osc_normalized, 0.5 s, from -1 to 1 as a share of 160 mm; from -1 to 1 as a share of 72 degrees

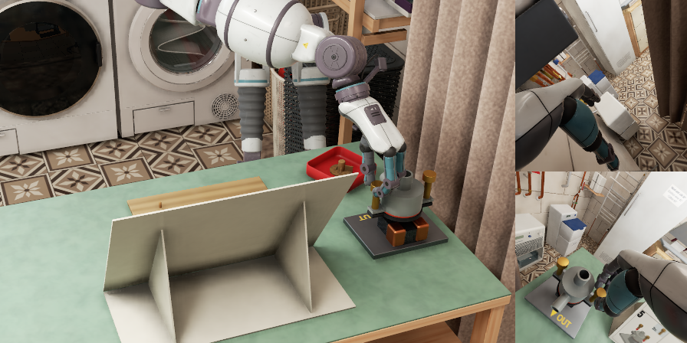R 880 44 139, 0 0 -100, 91 42 0, 17, tips 20 39 153, 34 77 155, 9 76 154. L 572 775 199, 0 0 -100, -100 0 0, 119, tips 21 13 152, 30 -130 154, 6 -130 154. Camera 2231 -367 1035, -84 11 -53, 12 99 2

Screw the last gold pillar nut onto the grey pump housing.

[0.003, 0.009, -0.001, 0.000, -0.004, -0.644, 0.97, 0.005, 0.010, -0.002, -0.001, -0.007, -0.006, -0.003, -0.008, -0.002, -0.001, 0.001, 0.000, 0.000, 0.000, 0.000, -1.00, 0.000, 0.000, 0.000, 0.000, 0.000, 0.000, 0.000, 0.000, 0.000]
